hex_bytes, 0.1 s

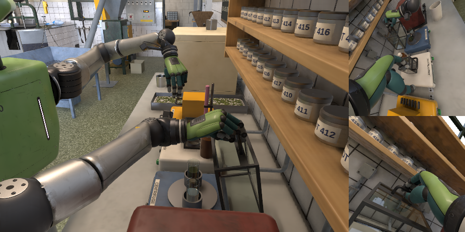R 166 307 526, 84 53 -5, 53 -85 -3, 0, tips 15 41 124, 24 52 125, 6 49 125, -10 40 63, -21 39 57. L -6 322 913, 0 100 -1, -38 1 92, 54, tips 15 -12 125, 23 -81 125, 7 -81 126, -10 -40 66, -21 -39 60. Camera 577, 0 43 90, 100 0 0

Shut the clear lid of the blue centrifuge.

80B75471D8078267F0FFF8008008007FD7F38048008008008007FF7EF7FF80E7E38008008008008008006F4800800800800800800800800800800800800800800800
